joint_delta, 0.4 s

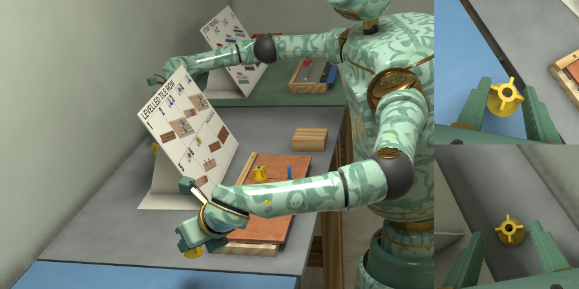R joints 96 43 -90 51 -76 71 -81, 704 -306 64, 34 55 -77, 85 -52 0, 50. L joints 81 77 -68 72 153 -81 133, 566 469 117, 42 -62 -67, -83 -56 0, 35. Torso joints 230. Base. Camera 444 1632 799, 4 -92 -38, -99 0 -10

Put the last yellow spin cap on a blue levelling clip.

R494495501499500489509500 L500500500499500500500479 B500500500
